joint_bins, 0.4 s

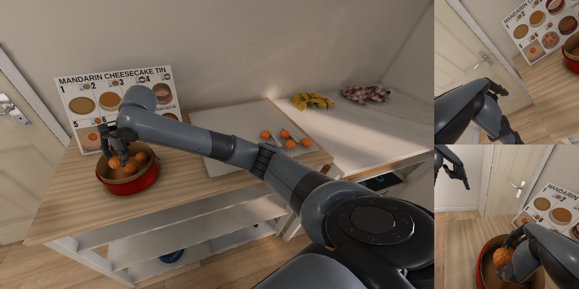R joints 53 28 -42 104 52 -77 43, 582 63 123, -17 24 -96, 87 49 -3, 20, tips 16 21 123, 26 70 125, 6 45 64, -14 43 56. L joints 14 91 -10 119 71 -62 38, 562 381 153, 0 0 -100, -100 0 0, 66, tips 17 11 123, 28 -100 125, 6 -44 75, -13 -40 67. Torso joints 636. Base. Head -28 43. Camera 124 -38 516, 65 -34 -68, -47 -88 0

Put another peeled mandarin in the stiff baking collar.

133 116 120 114 122 135 128 13 128 128 128 128 128 128 128 128 128 128 128 128 128 128 128 128 128 128 128 177 128 128 128 128 128 128 128 128 128 128 128 128 128 128 128 128 128 128
